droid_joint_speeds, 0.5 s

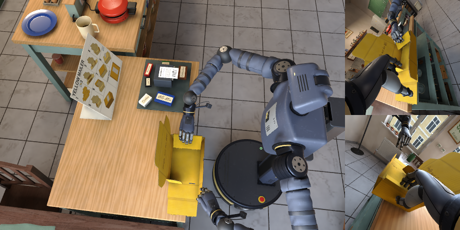R joints 67 34 -87 94 114 -37 -56, 481 34 926, 1 35 -94, -3 93 35, 36, tips 15 23 124, 21 74 125, 4 74 125, -13 71 122, -28 73 109. L joints 109 107 -125 121 120 -43 -75, 377 350 966, 28 -12 -95, -38 90 -22, 58, tips 15 3 125, 15 -95 126, 6 -43 74, -10 -40 66, -21 -39 59. Torso joints 731. Base. Camera 472 551 2304, 8 -42 -90, -99 -13 -3

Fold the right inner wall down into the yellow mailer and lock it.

[-0.65, 0.06, 0.62, -0.14, 0.60, -0.16, -0.90, 0.85, -0.001, 0.008, -0.001, 0.000, -0.007, 0.000, 0.000, -0.006, 0.001, 0.000, -0.009, 0.000, 0.000, -0.009, 0.000, -0.14, -0.40, 0.05, 0.02, -0.05, 0.35, -0.41, 0.56, 0.000, -0.023, -0.002, 0.000, 0.020, -0.001, 0.000, 0.000, 0.000, 0.000, 0.000, 0.000, 0.000, 0.000, 0.000, 0.002, 0.000, 0.000, 0.000]
